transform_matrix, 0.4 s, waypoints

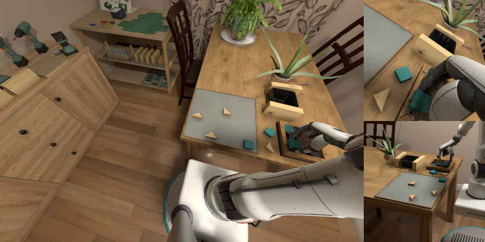R 379 -312 84, -7 12 -99, 100 2 -7, 42, tips 21 35 176, 33 98 178, 9 98 178, -14 60 79, -31 59 72. Base. Camera 6 173 669, 50 14 -85, 27 -96 0
matrix: -0.012 0.997 -0.070 0.379 0.993 0.020 0.116 -0.312 0.117 -0.068 -0.991 0.084; gripper: 0.042; thumb: 0.021 0.035 0.176; index: 0.033 0.098 0.178; middle: 0.009 0.098 0.178; ring: -0.014 0.060 0.079; little: -0.031 0.059 0.072
base: 0.000 0.000 0.000

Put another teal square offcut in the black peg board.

matrix: -0.013 0.997 -0.080 0.375 0.994 0.021 0.111 -0.324 0.112 -0.078 -0.991 0.077; gripper: 0.028; thumb: 0.023 0.052 0.172; index: 0.032 0.088 0.176; middle: 0.008 0.089 0.175; ring: -0.014 0.061 0.079; little: -0.030 0.059 0.072
